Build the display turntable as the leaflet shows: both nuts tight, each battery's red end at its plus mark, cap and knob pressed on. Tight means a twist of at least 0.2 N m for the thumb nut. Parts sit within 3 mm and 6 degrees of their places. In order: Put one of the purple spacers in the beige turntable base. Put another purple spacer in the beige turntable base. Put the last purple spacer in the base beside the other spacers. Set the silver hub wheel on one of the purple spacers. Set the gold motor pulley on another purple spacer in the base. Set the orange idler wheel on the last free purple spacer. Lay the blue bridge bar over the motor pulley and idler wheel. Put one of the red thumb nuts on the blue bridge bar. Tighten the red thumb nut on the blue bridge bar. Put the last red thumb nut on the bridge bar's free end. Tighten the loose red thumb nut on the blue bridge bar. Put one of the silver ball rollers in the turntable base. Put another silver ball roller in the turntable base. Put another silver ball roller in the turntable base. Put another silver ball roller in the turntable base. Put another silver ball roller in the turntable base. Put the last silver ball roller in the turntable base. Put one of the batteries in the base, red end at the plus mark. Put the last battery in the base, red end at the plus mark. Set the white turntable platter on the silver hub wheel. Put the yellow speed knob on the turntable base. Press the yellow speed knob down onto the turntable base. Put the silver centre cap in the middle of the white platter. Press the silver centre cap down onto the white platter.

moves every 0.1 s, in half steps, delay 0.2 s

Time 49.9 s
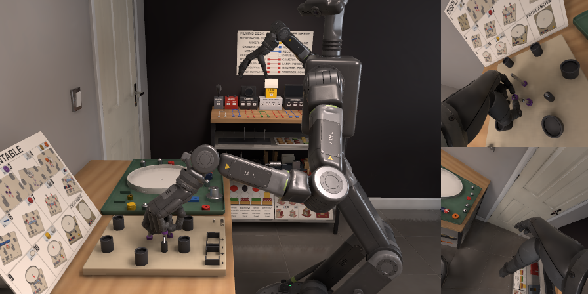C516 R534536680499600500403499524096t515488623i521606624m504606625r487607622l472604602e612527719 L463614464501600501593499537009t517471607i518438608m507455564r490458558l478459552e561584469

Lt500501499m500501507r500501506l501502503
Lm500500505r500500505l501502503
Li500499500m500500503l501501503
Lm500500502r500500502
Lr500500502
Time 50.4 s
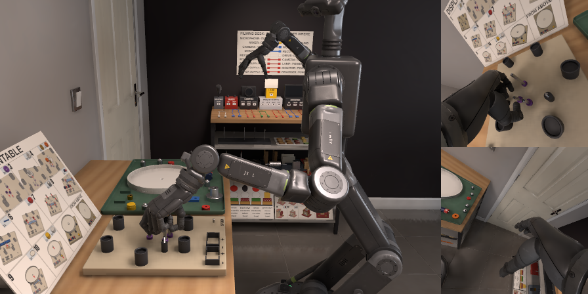C516 R534536680499600500403499524096t515488623i521606624m504606625r487607622l472604602e612527719 L463614464501600501593499537015t517474607i517432608m507456573r490460564l479462557e561584469

Ll500500501
hold
L500498500l500499501
L500492500
L500482500
L498468500
L498456500500502500500
L501450508500504500500
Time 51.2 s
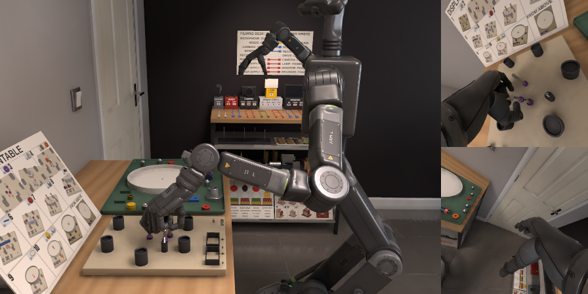C516 R534536680499600500403499524096t515488623i521606624m504606625r487607622l472604602e612527719 L463612464501600501593499537015t517474607i517432608m507457574r490460566l479461559e561583468

L506452521500508500500
L516460542500514500500
L524470561500520498500e513492492
L528476574500526498500
L527478578500528500500
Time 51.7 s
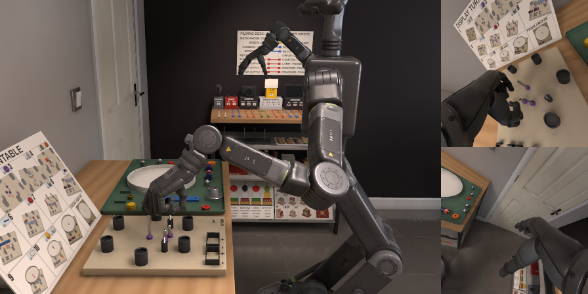C516 R534536680499600500403499524096t515488623i521606624m504606625r487607622l472604602e612527719 L466601470501600501595499530015t517474607i517432608m507457574r490460566l479461559e561580466

L527482578502528500500
L522484575502526500500
L515490558502520498500
L511494537500512498500
L505496517500506500500
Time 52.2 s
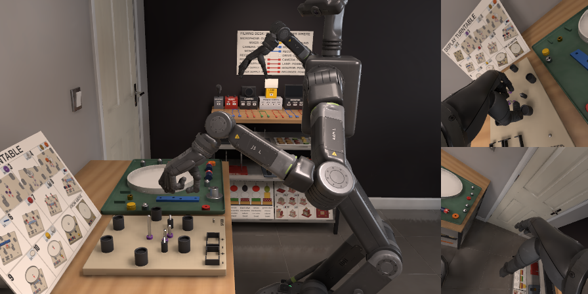C516 R535536680499600500403499524096t515488623i521606624m504606625r487607622l472604602e612527719 L473596489501600501600499507015t517474607i517432608m507457574r490460566l479461559e563580465

hold
hold
hold
Lt500501501i500499502m499500501
Lt501506509i499491511m499499512
Lt500519516i501477517m498485535
